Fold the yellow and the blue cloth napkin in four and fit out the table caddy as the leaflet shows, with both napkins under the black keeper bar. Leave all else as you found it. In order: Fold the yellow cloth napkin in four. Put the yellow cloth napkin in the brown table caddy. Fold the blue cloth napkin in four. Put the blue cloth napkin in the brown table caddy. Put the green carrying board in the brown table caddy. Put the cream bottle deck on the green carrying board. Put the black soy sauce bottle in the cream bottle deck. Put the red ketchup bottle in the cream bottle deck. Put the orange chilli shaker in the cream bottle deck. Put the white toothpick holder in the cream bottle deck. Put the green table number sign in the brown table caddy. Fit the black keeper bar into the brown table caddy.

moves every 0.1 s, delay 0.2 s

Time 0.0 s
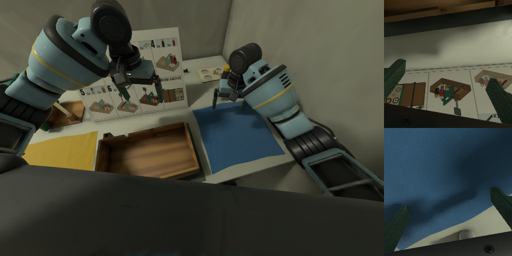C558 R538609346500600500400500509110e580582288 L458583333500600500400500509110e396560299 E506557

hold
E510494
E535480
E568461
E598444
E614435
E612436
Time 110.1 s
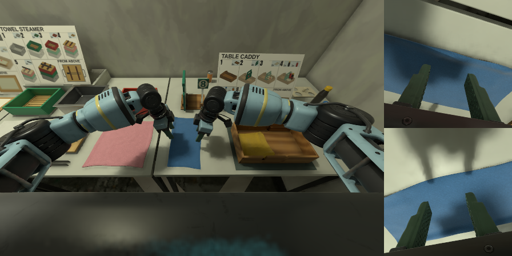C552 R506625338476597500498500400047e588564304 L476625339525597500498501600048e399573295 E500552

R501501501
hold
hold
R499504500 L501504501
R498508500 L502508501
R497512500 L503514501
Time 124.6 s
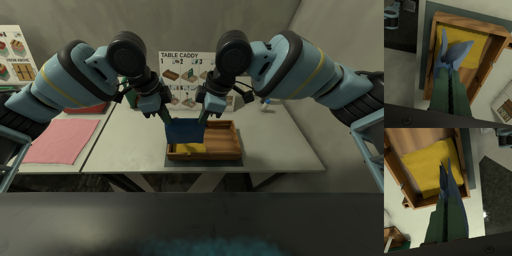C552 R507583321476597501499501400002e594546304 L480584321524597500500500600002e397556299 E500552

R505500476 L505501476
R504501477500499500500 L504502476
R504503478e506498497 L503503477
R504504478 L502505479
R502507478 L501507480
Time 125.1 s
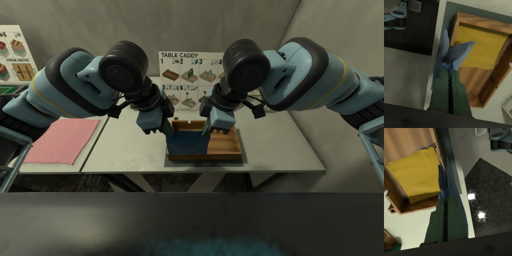C552 R510584308476597501500501400002e598546302 L483584308524597500500500600002e397557298 E500552

R501510480 L500509481
R500513485 L499512484
R500515490 L499514490
R500518497 L500517498
R501519504 L500518504
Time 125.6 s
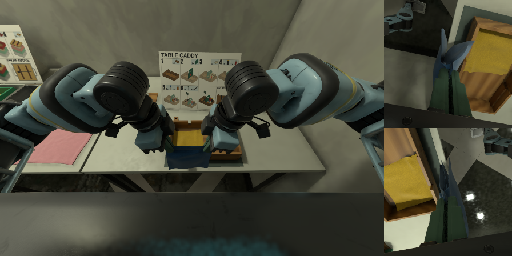C552 R510590299476597500500501400002e599549302 L483590299524597500500500600002e396560297 E500552

R501516511499500500500 L500515510
R501512516 L500510515499500500500
R500507520499500500500 L500507520e500499500
R500504522498500500500 L500504522499500500500
R500503523 L500502523499500500500
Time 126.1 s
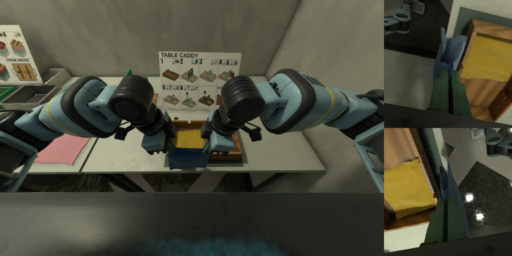C552 R510597305476597499500499400002e600554301 L483597305524597499500501600002e396564296 E500552

R500504523499500500500 L500503523498500500500
R500504523498500500500 L499503523
R500504523 L500504523499500500500
R500505522499500500500 L500507522499500500500
R500507521499500500500e494499503 L499510521498499500500
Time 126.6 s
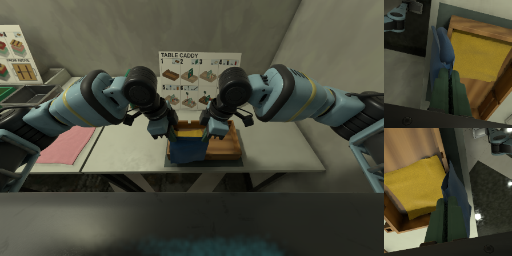C552 R510599317475597495500495400002e598555302 L483599317524597496500504600002e398564297 E500552

R500510520498501500500 L499512519498499500500
R499512519498501500500 L499513518498500500500
R500514518498500500500 L500514518
R500515518498500500500 L500514518499500500500
R500516516498500500500 L500515517498500500500
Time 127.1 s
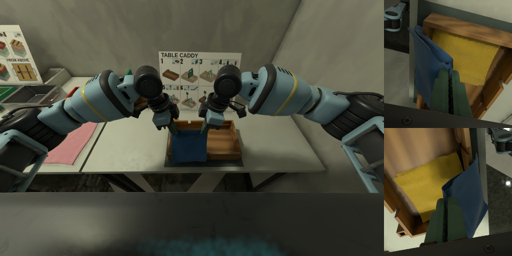C552 R510605328476597492500492400002e594557303 L483605328524597492500508600002e402566298 E500552

R500517514 L500517515498500500500
R500519512499500499500 L499519513498500500500
R500520510498500499500 L499519511
R500519508498500500500 L500518508499500500500
R501517507 L500516506499500500500
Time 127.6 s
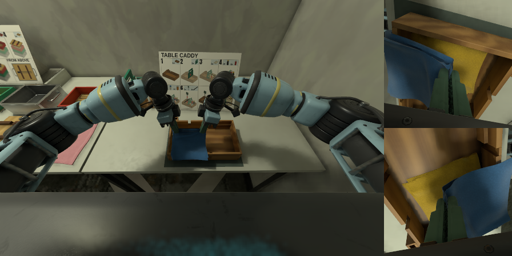C552 R510615335476596488500488401002e590562304 L483615336524596489500512599002e406570299 E500552

R500513505499500500500 L500512504499500500500
R500508503 L500508503
L499505502
R500501500
L500500500
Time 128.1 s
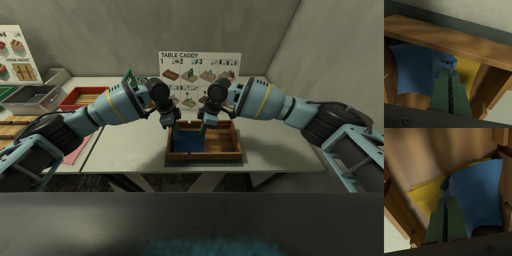C552 R510621338476596487500486401002e588565304 L483621338524596487500513599002e408572299 E500552

hold
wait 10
R501502502 L500501501
R501504505 L500503503499500500500
R501506507 L500505506
R501507508 L500507508
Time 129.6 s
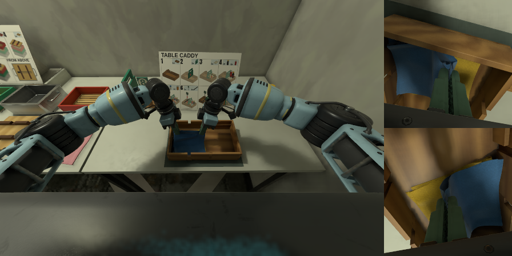C552 R510621338476596487500486401002e587565304 L483621338524596487500513599002e408572299 E500552

R501508509499501500500 L500508509
R500509509 L500508509500499501500
R500510508500500500500 L500508508
R500510507 L500509507500500500500
R500510506 L500511506e504500501
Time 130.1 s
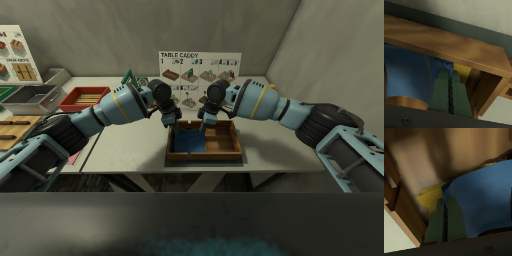C552 R510626343476596486500485401002e584567304 L483626343524596486499514599002e412573300 E500552

R499509506 L499510506
R499507505 L500507505
R500504503 L500506503
R501502501
hold
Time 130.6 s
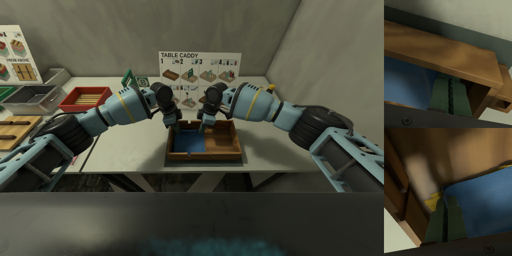C552 R510630346476596486500486401002e581569304 L483630346524596486499514599002e414574300 E500552

hold
hold
R500499500500500500514 L499500500500500500515
R500499500500500500507 L499499501500500500507
R499499500
R499499500 L500498501500500500505
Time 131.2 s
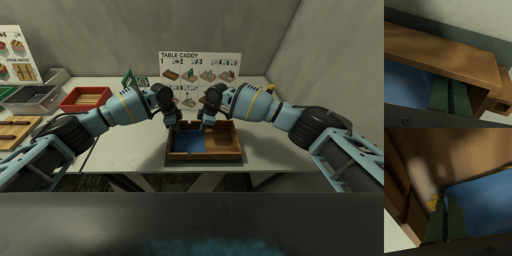C552 R510630346476596486500486401016e582569304 L483631346524596486499514599017e414574300 E500552

R499497501500500500505 L499497502500500500506
R499494501501500500506 L499495502
R499490502e500492502 L500490503
R499487503 L501485504
R499484504 L501483504
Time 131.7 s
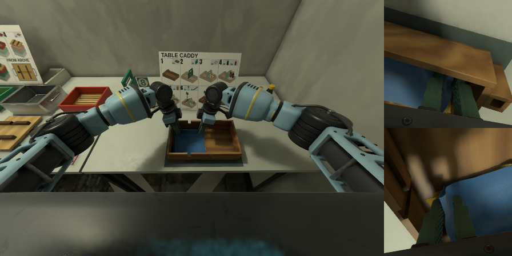C552 R509628347476596487500487401015e582567305 L482628347524596486499514599015e414573301 E500552

R499484504 L500484503
R499482504500500500505 L500482504500500499505
R500483502 L500482503
R500484500501500500497 L499483500501500500500
R501484498502500500500 L499484498503500500500
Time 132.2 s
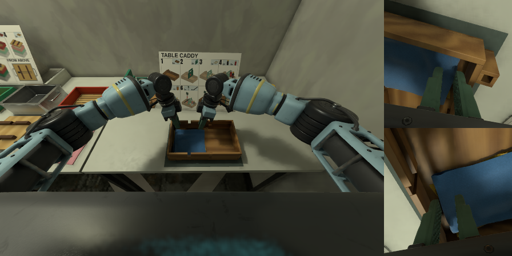C552 R509620349476596487500487401020e581563306 L483619349525596486499514599020e414569303 E500552

R501485496502500500500 L499485496503500500500
R501485495503500500500 L500485495503500500500
R501486495503500500500e509490500 L501486495503500500503
R501488495502500500500 L500489496502500500500
R501491496501500500500 L499492496501500500494
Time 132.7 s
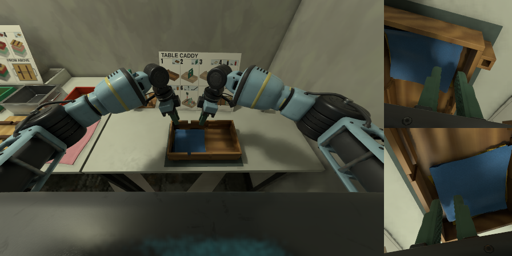C552 R509611347476597491500491400017e585559306 L482611347525596491499509600021e410566302 E500552

R500493498501500500500 L500493497501500500500
L500496499
R500499500
hold
hold
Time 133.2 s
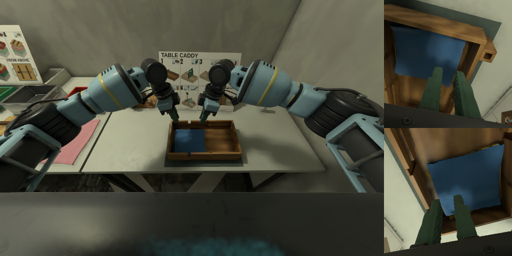C552 R510608345476597493500493400017e587557306 L482607346525597493499507600017e409565302 E500552

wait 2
B501502497
B504507490
B508513479
R498501501 B513520469
B517525460
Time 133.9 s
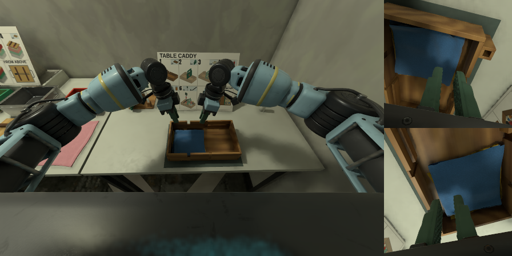C552 R509607346476597493500493400017e586557306 L482607346525597493499507600017e408565302 E500552

B520529454
B521532450
B522533448
B522532449
B520529453
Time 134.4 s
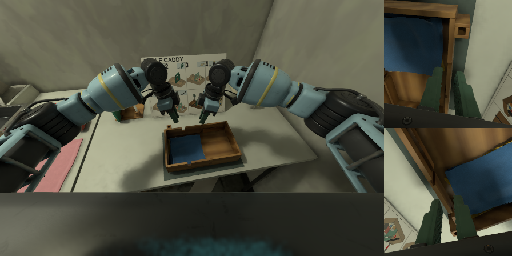C552 R509608345476597493500493400017e587557306 L482607346525597493499507600017e409565302 E500552

B517525459
B513521467
B509515476
B505508487
hold
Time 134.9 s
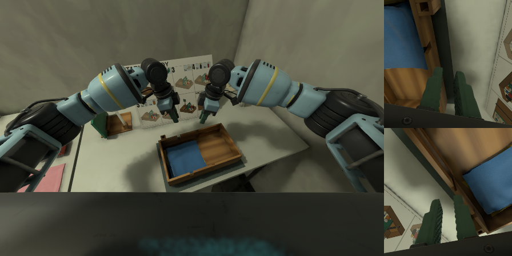C552 R510608345476597493500493400017e587557306 L482607346525597493499507600017e409565302 E500552

hold
hold
hold
hold
hold
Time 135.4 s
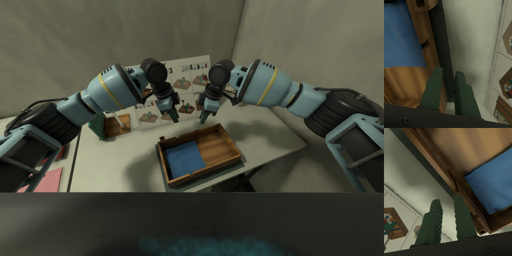C552 R509608345476597493500493400017e586557306 L482607346525597493499507600017e409565302 E500552

hold
hold
R503499500500499500500 L494496499500497501504
R506498499500498500504 L488491498500493501500
R509497498501497500500 L481485496500488501500
R512496497501497500500 L477482495499485502500
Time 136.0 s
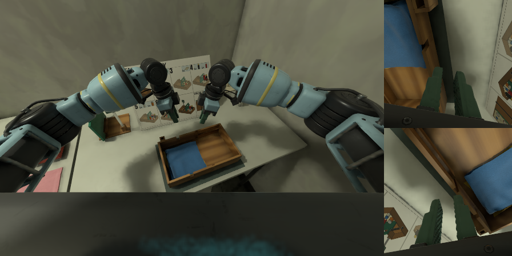C552 R510607345476597493501493400018e587557305 L481606346524597494496507600021e407564301 E500552

R512495497500496500500 L474480495499484503500
R512495498500496500500 L474480495499484503500
R512496498500496500500 L472481495499484502500
R512496498501496500500 L472482496499484502504
R512495498501496500500 L472481496499484503500
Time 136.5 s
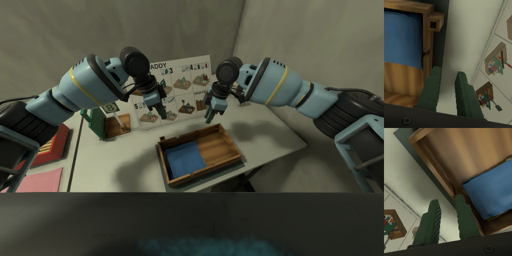C552 R516605344476597492507494400021e593556304 L468596343521598500468507594021e395560297 E500552

R512495498500496500500 L474481496499484503500
R513495497500496500500 L474482495498484503500
R513496497501496500500 L473482495499484502500e483487490
R513496498501496500500 L472483496499484502500
R512497498500496500500 L471486497499485502504
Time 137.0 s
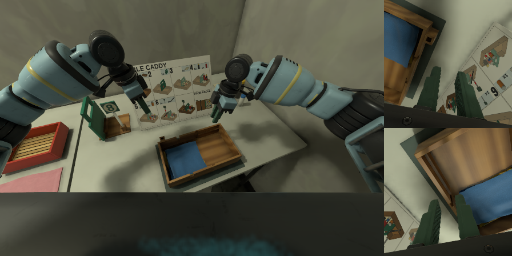C552 R524602343477597492516496401021e598555301 L451585340516599504438506578022e386554291 E500552

R512498498500497500500 L470490500498485502500
R512499497500498500505 L469494502498484502500
R513500497500498500500 L469497504498484502500
R513500498501498500497e510496494 L469497505498484502500
R512500497501498500500 L469498504498484502506
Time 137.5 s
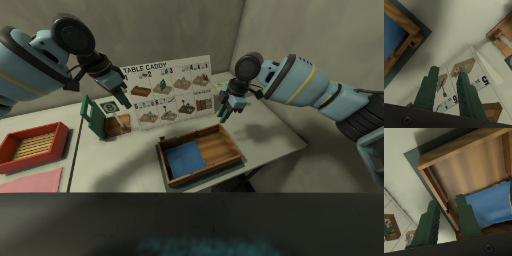C552 R530601341477597491521496402026e604555299 L436580340511599505419506559026e378551285 E500552

R512499497501498500500 L468498503498484502504
R512501496500498500500 L468499503497484501500
R513500497500498500500 L468498504498484501500
R512500497500498500500 L469499503498484502500
R512500496500498500500 L469499503498484502503
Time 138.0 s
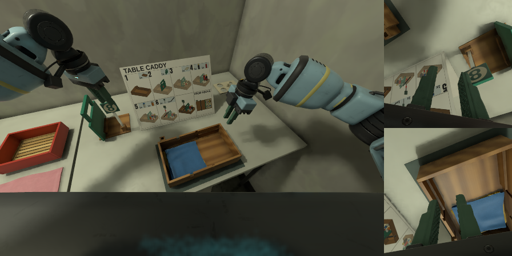C552 R537601340477597492525497403023e609554296 L419579342508600504405506532030e373550280 E500552

R513500496500498500500 L470499505498484502500
R514501496501498500505 L470500507498484502500
R514502495501497500500 L471503509498484502500e497496497
R514502495500497500500 L472507511499484501500
R514501496500497501500 L473509513500484501500
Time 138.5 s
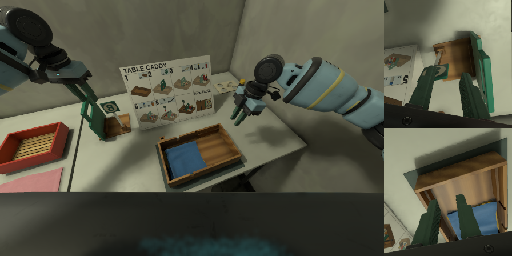C552 R544602338477597492528499404028e615555292 L402579345503600501400503501033e371548277 E500552

R514501496501497501500 L475509515500484502505
R514502496501497500500 L479510515499486502500
R512502496 L482510513499488502497
R509501497500498500503 L485507510500490501500
R505501498e504496496 L489505507500493501500
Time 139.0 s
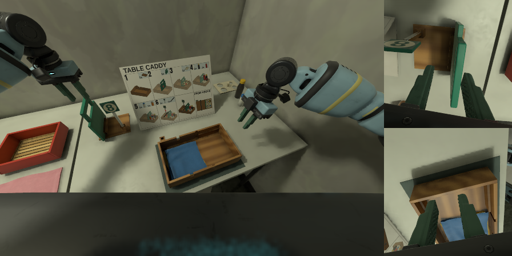C552 R551602335477597492534500406028e620555287 L389583352501600500404501473038e373548279 E500552

R503500499500499500496 L494503504
R501500500500500500500 L498501501
hold
hold
hold
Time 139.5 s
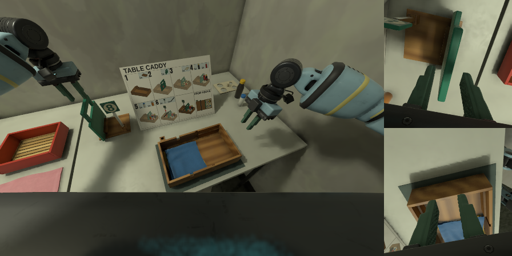C552 R553603335477597491535500406027e621554286 L385585354500600500406500465035e374549280 E500552

hold
L499504501500499500500
L498509502500499500503
L498515503501499500500
L498519504501499499493
L499521503
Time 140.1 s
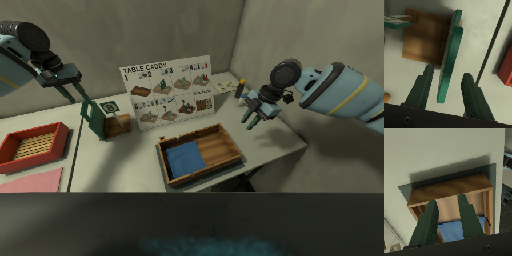C552 R553603335477597491535500406027e621554286 L384589355500600500407500464038e374550280 E500552

L500521502
L500521500
L499521499
L499515499
L499509499500500500503
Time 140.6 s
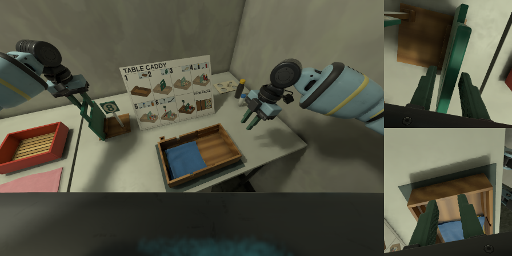C552 R553603335477597491535500406027e621554286 L384600356501600501407501464031e374555279 E500552

L500504500
L500502500500500500495
hold
hold
hold
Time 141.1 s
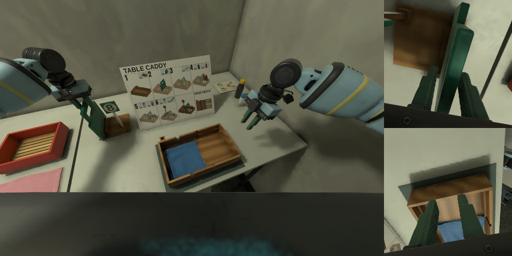C552 R553603335477597491535500406027e621554286 L384603356501600501407501464029e373556279 E500552

hold
L500500500500500500471
hold
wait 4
L500497500
L500493500
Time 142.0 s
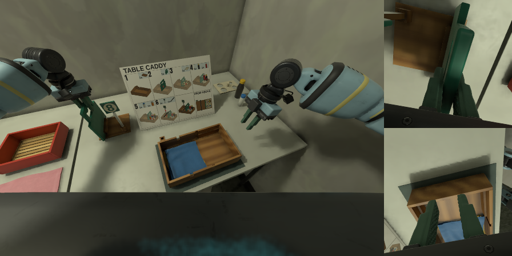C552 R553603335477597491535500406027e621554286 L384603356501600501407501464013e373556279 E500552

L500489500500500501500
L500487500
L501485500
L501486500
L500489500
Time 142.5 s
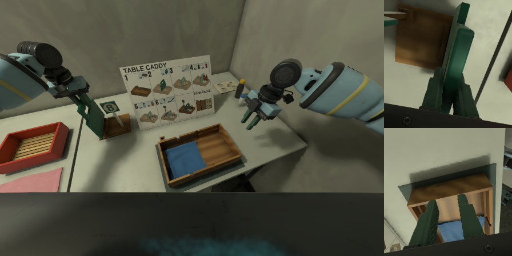C552 R553603335477597491535500406027e621554286 L384597356500600501407500464013e373554279 E500552

L500493500499499500500e500494501
hold
L500499500500500500500
hold
hold
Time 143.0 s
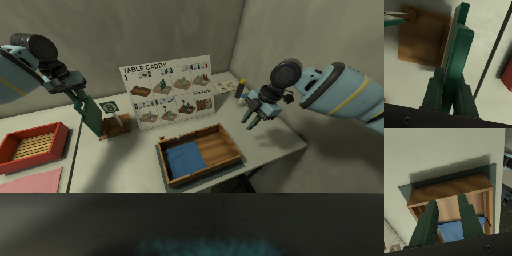C552 R553602335477597491535500406027e621554286 L384594355500600500407500463013e374551280 E500552

L503497492
L506494484
L509489474
L512487467
L515488464
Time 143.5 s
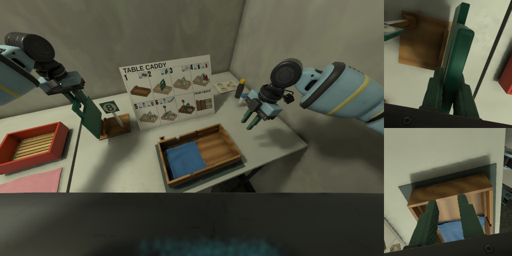C552 R553602335477597491535500406027e621554286 L386592349499600500407500463013e370551275 E500552

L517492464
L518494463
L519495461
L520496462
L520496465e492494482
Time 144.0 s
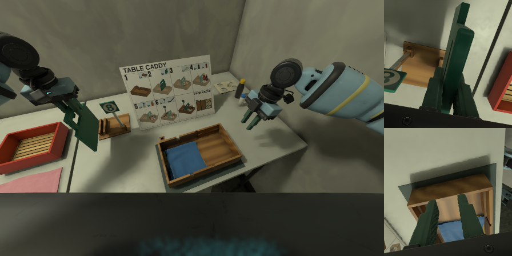C552 R553602335477597491535500406027e621554286 L396587329499600501407500463013e362550262 E500552

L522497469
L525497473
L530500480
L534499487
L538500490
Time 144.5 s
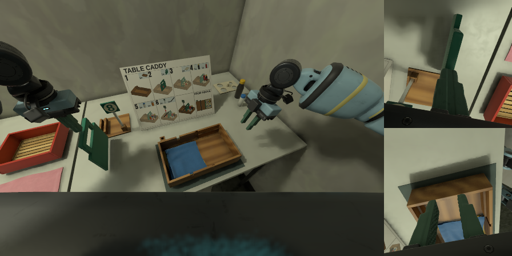C552 R553603335477597491535500406027e621554286 L409586314499600501407500463000e360550257 E500552

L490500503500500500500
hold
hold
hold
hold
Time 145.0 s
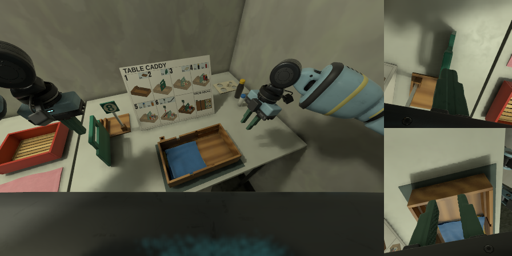C552 R554603335477597491535500406027e621554286 L410586314500600500407500463000e360550258 E500552

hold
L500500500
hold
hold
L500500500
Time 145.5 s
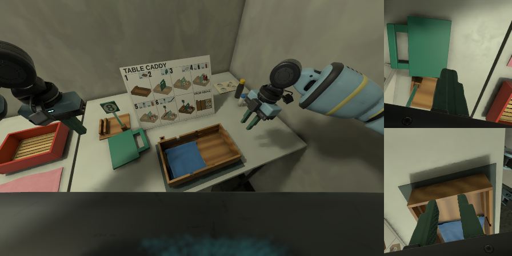C552 R553603335477597491535500406027e621554286 L410586314499600500407500463000e360550258 E500552

hold
hold
L504504504500499500514
L510509508500498500510
L517514512500498500500
L521517516500498500506
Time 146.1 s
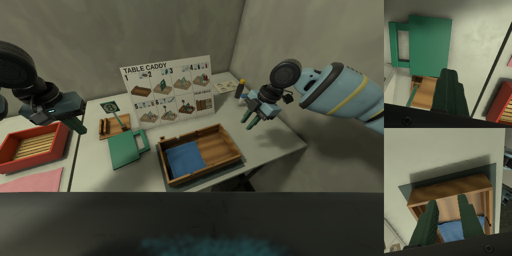C552 R553603335477597491535500406027e621554286 L412587315499600500407500462012e361551261 E500552

L524518517500497500500
L524518517500497500506
L524518517500497500500
L523518517500497500506e516508521
L523518517500497500500
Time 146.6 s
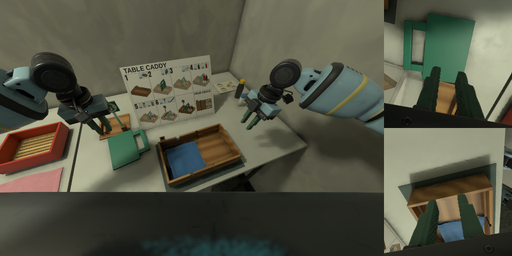C552 R553603335477597491535500406027e621554286 L423597323499600500409499458022e369557273 E500552

L522518517501497500506
R500500500 L521520516500497499500
L519521514500497499500
L517524513
L514527511
